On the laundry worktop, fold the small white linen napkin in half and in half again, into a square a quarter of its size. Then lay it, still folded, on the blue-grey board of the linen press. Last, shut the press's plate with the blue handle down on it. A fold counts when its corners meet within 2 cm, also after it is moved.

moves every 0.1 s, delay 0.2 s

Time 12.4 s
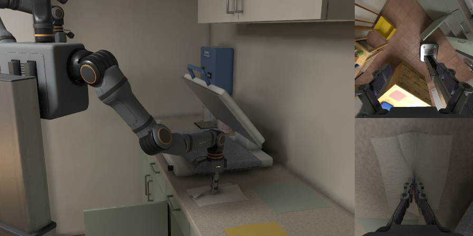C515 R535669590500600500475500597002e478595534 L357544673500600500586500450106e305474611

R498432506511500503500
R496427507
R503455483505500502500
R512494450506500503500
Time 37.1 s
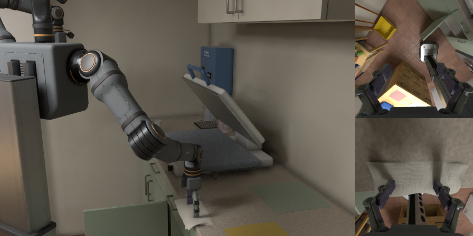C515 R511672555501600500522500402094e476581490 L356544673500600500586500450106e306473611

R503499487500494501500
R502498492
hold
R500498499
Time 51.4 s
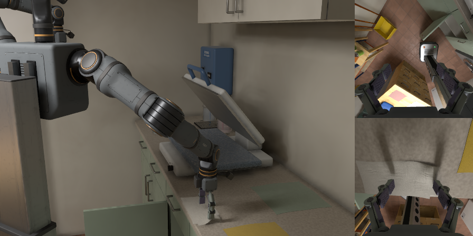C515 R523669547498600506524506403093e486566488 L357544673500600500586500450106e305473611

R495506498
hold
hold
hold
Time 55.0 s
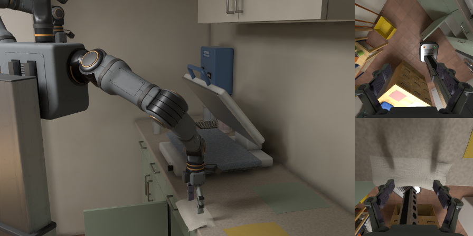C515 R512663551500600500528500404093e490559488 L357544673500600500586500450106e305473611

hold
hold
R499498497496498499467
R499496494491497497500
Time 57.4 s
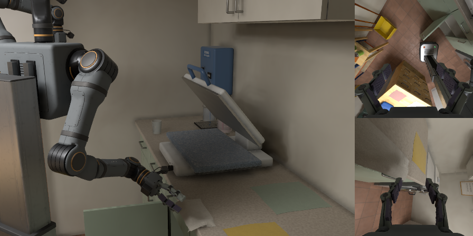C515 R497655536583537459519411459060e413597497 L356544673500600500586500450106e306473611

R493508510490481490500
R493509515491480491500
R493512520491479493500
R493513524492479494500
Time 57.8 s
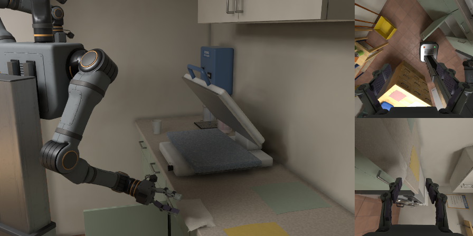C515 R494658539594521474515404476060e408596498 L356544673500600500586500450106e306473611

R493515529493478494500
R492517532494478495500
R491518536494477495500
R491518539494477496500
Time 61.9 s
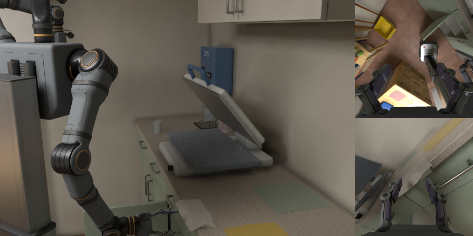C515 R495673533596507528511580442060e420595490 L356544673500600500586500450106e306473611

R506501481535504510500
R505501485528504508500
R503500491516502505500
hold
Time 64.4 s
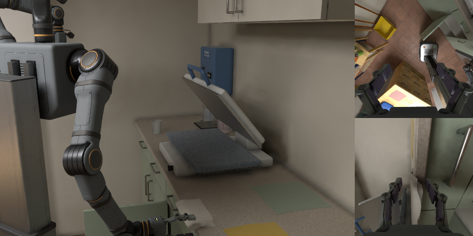C515 R507673527596507526493600498060e429595489 L357544673500600500586500450106e306473611

hold
R500500499
R500500499500500500460
R500500499500500500460
R500499499500500500460
R500499499500500500460
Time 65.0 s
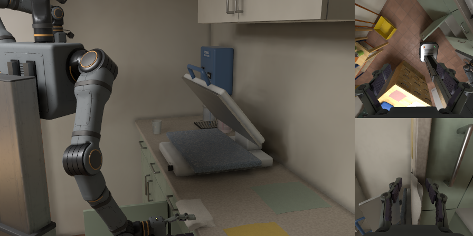C515 R507673527596507526493600498054e429595489 L356544673500600500586500450106e306473611

R500499499500500500460
R500500499500500500471
hold
hold
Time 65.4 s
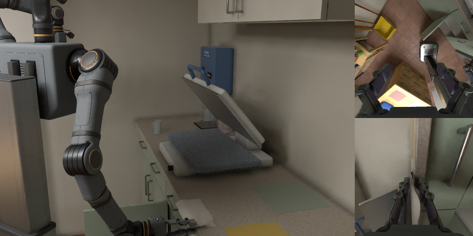C515 R507673527596507526493600498002e429595489 L356544673500600500586500450106e306473611

hold
hold
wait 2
R499497500495500499500
R499493501490499497500
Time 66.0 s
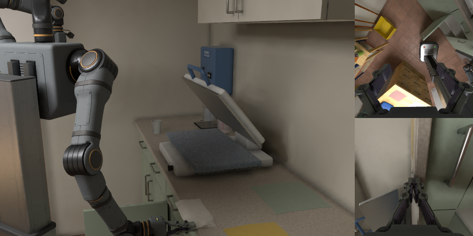C515 R507673527596507526494600498002e429595489 L356544673500600500586500450106e306473611

R498489502484499496500
R499486503481498494500
R499484504478498494500
R498484505478498493500
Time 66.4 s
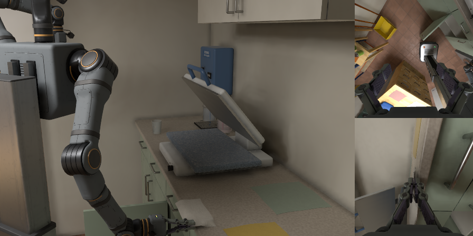C515 R507670528596507525497598482002e428593486 L357544673500600500586500450106e306473611

R498484506477498493500
R497484508478498493500
R497484509477498493500
R497484510478497493500
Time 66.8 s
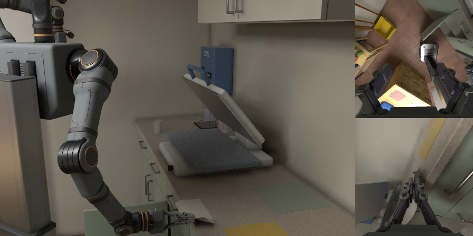C515 R506664530596507526506588453002e427591483 L356544673500600500586500450106e306473611

R496485512477497493500
R496486512478497493500
R496488513477498493500
R496489513478497493500
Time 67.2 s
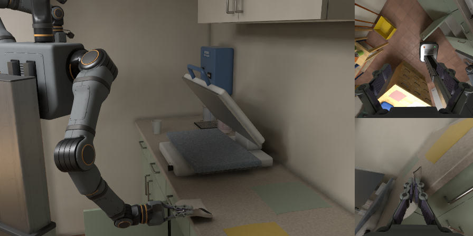C515 R505660534596507527513573433002e425589481 L356544673500600500586500450106e306473611

R496490513477497493500
R496491513478497493500
R496492513477498493500
R496493513478498493500
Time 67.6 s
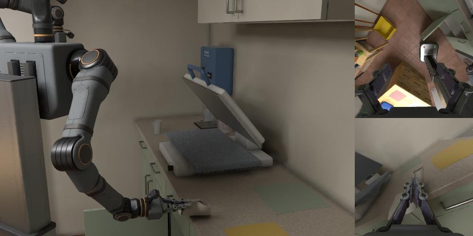C515 R504656540596507528521548415002e423588481 L356544673500600500586500450106e306473611

R496494514478497493500
R495495514478497493500
R495496516477497493500
R494497518477497493500
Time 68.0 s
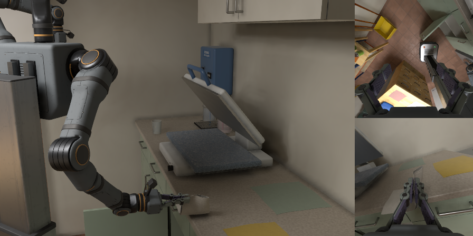C515 R502654545596507529527521406002e421589482 L356544673500600500586500450106e306473611

R494498520478497493500
R494500520478497493500
R494501520478497493500
R494503520477497493500
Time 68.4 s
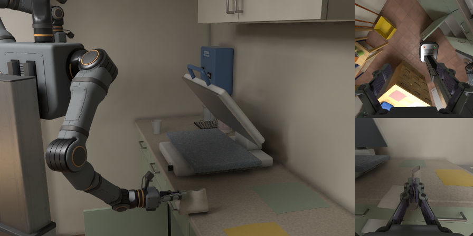C515 R500654551595507530530496405002e418591486 L356544673500600500586500450106e306473611

R494505522478497493500
R493508523478496493500
R493511525478496492500
R492514525478496492500
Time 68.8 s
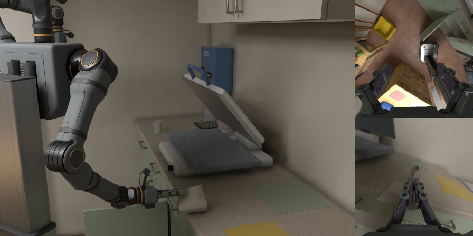C515 R498655559595507531531468411002e415594491 L356544673500600500586500450106e306473611

R492519527478497493500
R491523529479497493500
R492526527485497495500
R493524522491497497500
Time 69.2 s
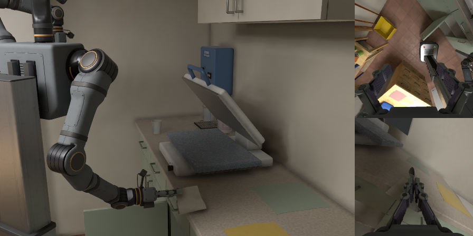C515 R496662569594506533530442424002e414599501 L356544673500600500586500450106e306473611

R496516513
hold
R500502500500500501500
R500500498
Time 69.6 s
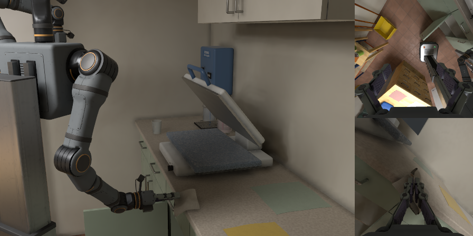C515 R494668575594506534530436430002e416603509 L356544673500600500586500450106e306473611

hold
hold
hold
hold
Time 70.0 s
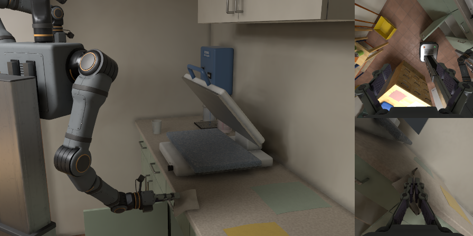C515 R494668575594507534531436430002e415603508 L356544673500600500586500450106e306473611

R501500498
hold
hold
hold
hold
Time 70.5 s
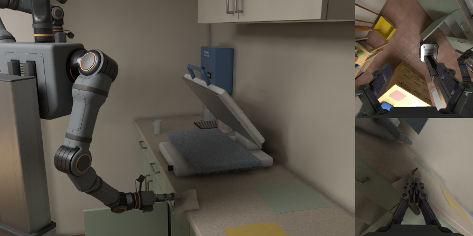C515 R494668575594507534530436430002e416603508 L356544673500600500586500450106e306473611

R502497498497498498500
R503495497494495496500
R505493494491492493500
R506491493489489490500
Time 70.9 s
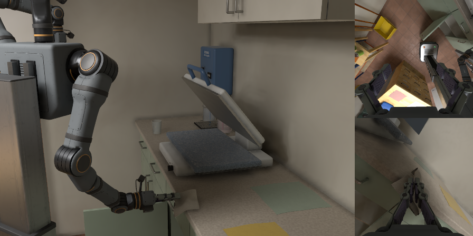C515 R494668574593506536531433432002e416603507 L356544673500600499586500450106e306473611

R507491492488488489500
R508490493487488489500
R508490493487488489500
R507490493486488489500
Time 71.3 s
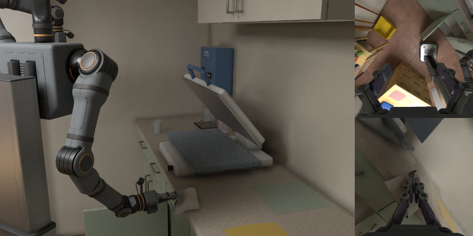C515 R497664572587501549530419449002e420601501 L356544673500600500586500450106e306473611

R507490493487488489500
R507491492487488489500
R507491492487488489500
R506491492487489489500
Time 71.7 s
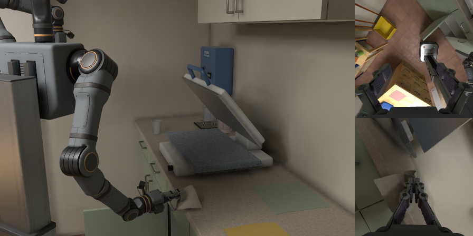C515 R499662570580500560526410465002e426598494 L356544673500600499586500450106e306473611

R505492494490491491500
R504494495492493493500
hold
R501497499498498498500
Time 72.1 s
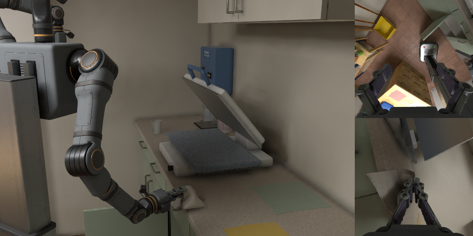C515 R501659568571500570518403482002e431595488 L357544673500600500586500450106e306473611

hold
hold
hold
hold
R498501500502502503500
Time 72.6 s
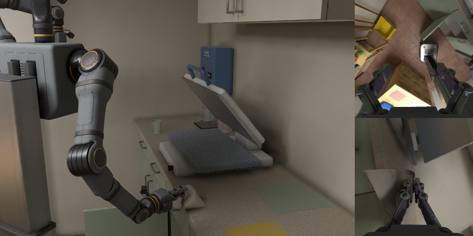C515 R502658568571500571517403483002e432594487 L356544673500600500586500450106e306473611

R496503501505504506500
R494505503509507510500
R493507504511508512500
R492508505512509513500
R492509505513509514500
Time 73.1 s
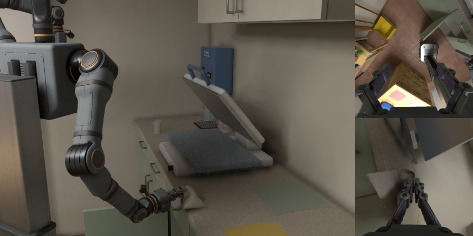C515 R500660569574501567524406475002e428596490 L357544673500600500586500450106e306473611

R491510505514509514500
R491511505514509514500
R491513504514509513500
R491513503514508512500
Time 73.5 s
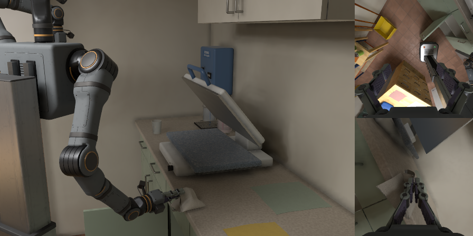C515 R497664571582504557536418455002e423599495 L356544673500600500586500450106e306473611

R493511503513507510500
R494509502510505508500
R497505501506503505500
hold
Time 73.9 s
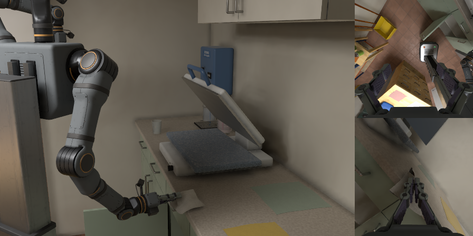C515 R495668573586506551540430441002e420601501 L356544673500600500586500450106e306473611

hold
hold
hold
hold
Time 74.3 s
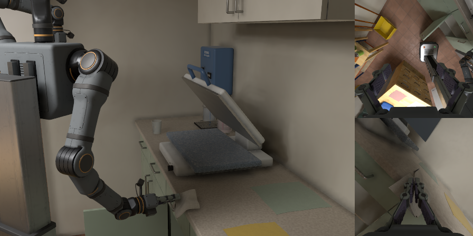C515 R494669573586507550541433438002e419601501 L356544673500600500586500450106e306473611

hold
hold
hold
R502498498497499498500
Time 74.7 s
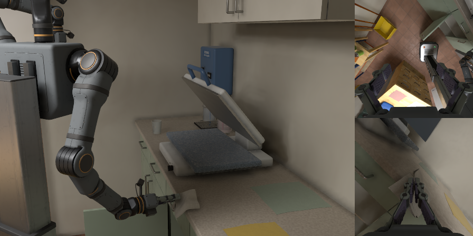C515 R494669573586507550541433438002e419601501 L356544673500600500586500450106e306473611

R504495497493497495500
R506492496489494491500
R507490496486493489500
R508489495485492487500
R508488495484492487500
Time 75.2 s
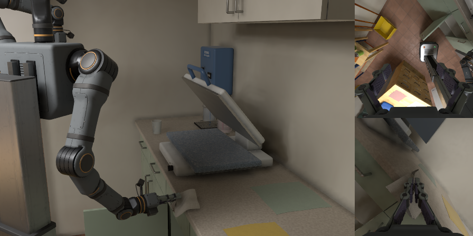C515 R496667572584505554538423448002e421600499 L356544673500600500586500450106e306473611

R508488495485492486500
R508489496484492487500
R508490497484493487500
R508491498483494489500
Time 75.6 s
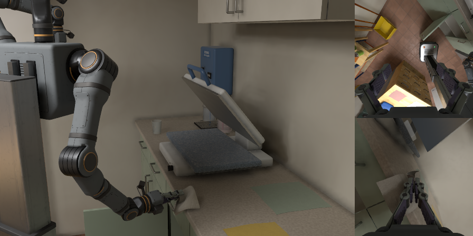C515 R499663571579504561529410468002e425598493 L356544673500600500586500450106e306473611

R509493501482497493500
R508497505481501498500
R504504509484506503500
R499512510487510506500
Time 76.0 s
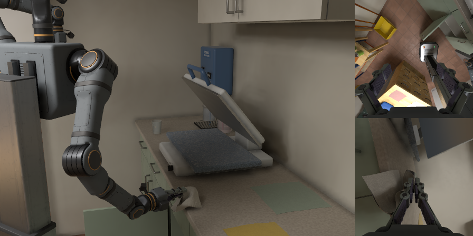C515 R502661571576508564521403487002e428595489 L357544673500600500586500450106e306473611

R495516509491511507500
R494515508493509506500
R496509505495505504500
R498505501
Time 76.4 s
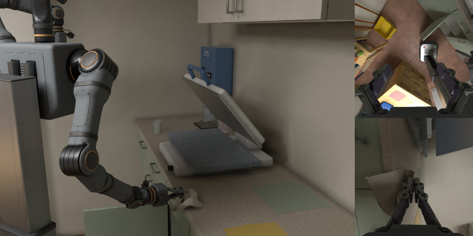C515 R502665574582522553526404499002e423598494 L356544673500600500586500450106e306473611

hold
hold
hold
R500499499
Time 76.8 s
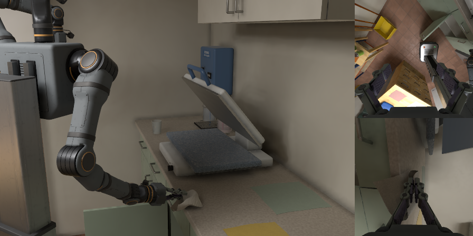C515 R501667575583526550529404502002e422598495 L356544673500600500586500450106e306473611

hold
hold
R500502499497500501500
R500505498494499502500
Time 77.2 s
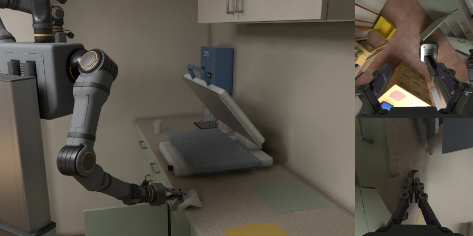C515 R501666575583526550529404502002e423598495 L356544673500600500586500450106e306473611

R501507498491498503500
R500507498491498503500
R500504499494498502500
hold
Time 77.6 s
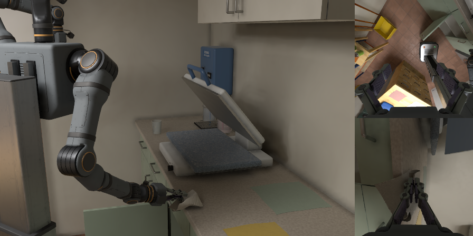C515 R501668575582531549531405509002e423598494 L356544673500600500586500450106e306473611

hold
hold
R504500500
R509500501500499500500
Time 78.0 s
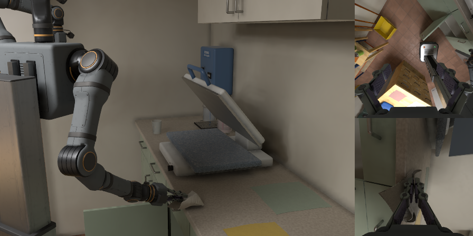C515 R501669575581534548532406513002e423598494 L356544673500600500586500450106e306473611

R513500502500498500500
R515500503
R515500503500498500500
R515500502500498500500
